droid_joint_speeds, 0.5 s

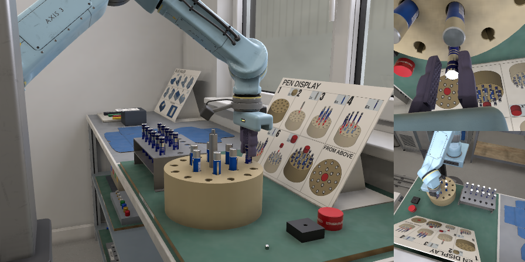R joints 67 44 -29 91 8 61 -32, 103 -561 141, 0 0 -100, 100 1 0, 23. Torso joints 525. Camera -627 -163 350, 92 -35 -20, -36 -93 0

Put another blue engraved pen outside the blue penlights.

[-0.01, 0.00, 0.00, -0.01, 0.00, 0.01, 0.01, 0.69, 0.000]
